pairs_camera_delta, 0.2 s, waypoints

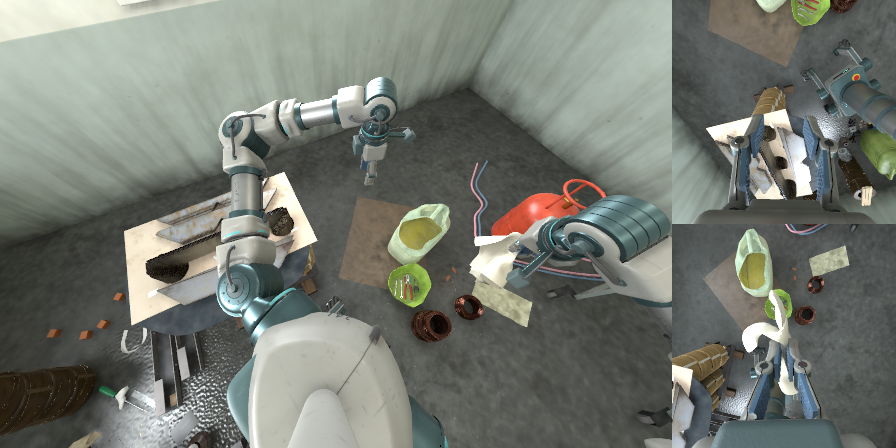R 403 55 489, 25 23 94, 68 65 -34, 6. L 91 -148 649, 0 46 89, 14 88 -46, 48. Base. Camera 1590, 0 -46 -89

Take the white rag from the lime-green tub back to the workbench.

R: position x=-2 y=-6 z=+5 rotation rx=-0.5 ry=+0.2 rz=+0.1 grip=-1 | L: position x=-2 y=-5 z=+6 rotation rx=-0.1 ry=-0.3 rz=-0.2 | base forward=-1 left=-7 turn_left=-0.8
